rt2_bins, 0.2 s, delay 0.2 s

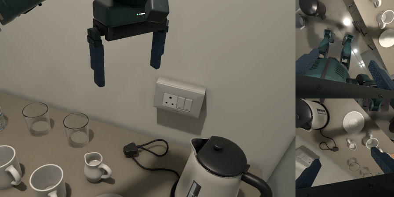R 361 -471 418, 0 -1 -100, -18 98 -1, 110. L 284 -53 459, 0 0 -100, 0 -100 0, 110. Camera 13 -308 640, 69 -41 -59, -46 -89 9

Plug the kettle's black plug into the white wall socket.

0 138 124 114 126 131 196 0 128 128 128 128 128 128 0
